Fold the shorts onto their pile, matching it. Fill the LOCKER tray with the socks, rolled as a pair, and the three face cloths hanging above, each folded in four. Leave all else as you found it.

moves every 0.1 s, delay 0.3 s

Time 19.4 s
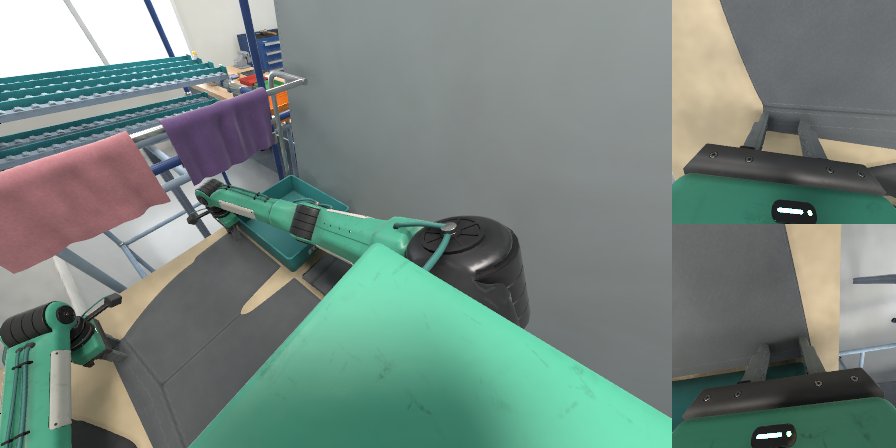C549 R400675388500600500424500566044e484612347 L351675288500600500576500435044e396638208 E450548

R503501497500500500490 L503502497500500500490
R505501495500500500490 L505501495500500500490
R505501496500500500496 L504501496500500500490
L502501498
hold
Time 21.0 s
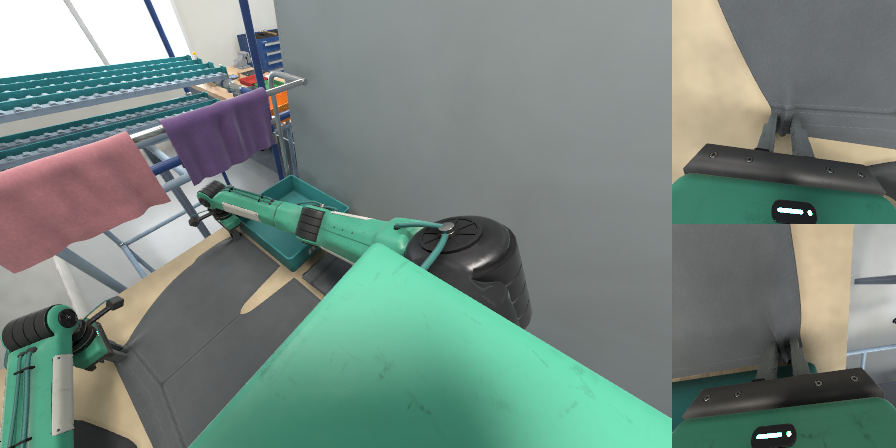C549 R402675386500600500424500565019e487614347 L353675286500600500576500435021e397639206 E450548

R504501498500500500491 L503501497500500500491
R506501496 L505501495
R505501497500500500497 L504501496500500500497
R503501499
L501502499499500500503
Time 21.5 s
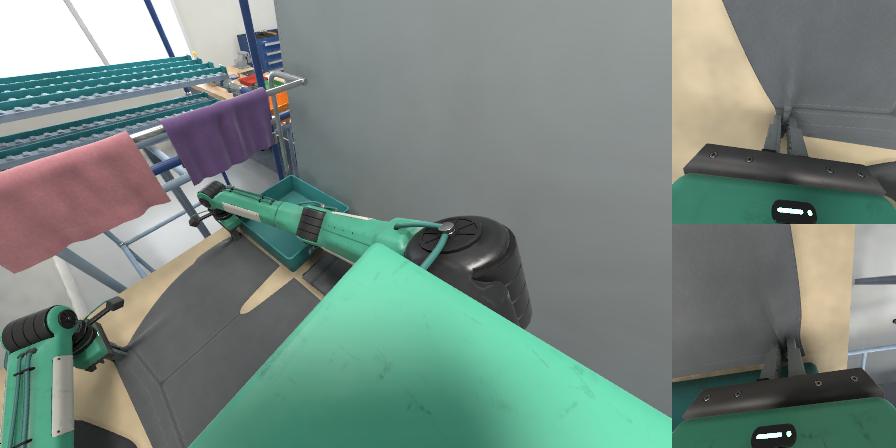C549 R402675386500600500424500565011e488615347 L353675286500600500576500435009e398639206 E450548

hold
L501501499500500500497
hold
R502501500501500499505 L501501498500500500503
hold
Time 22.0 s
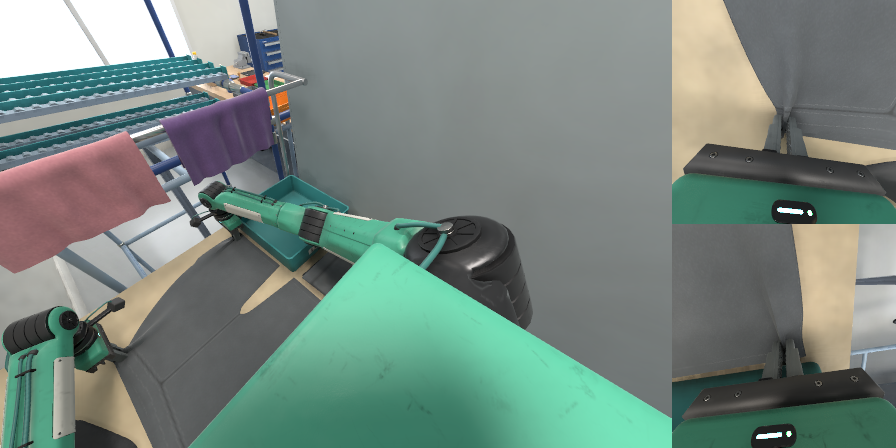C549 R403675385500600500424500565007e489616348 L354675285500600500576500435009e398640205 E450548

R502501500500500500497
R502501500500500500494 L500501499499500500495
R502501500500500500495
hold
hold
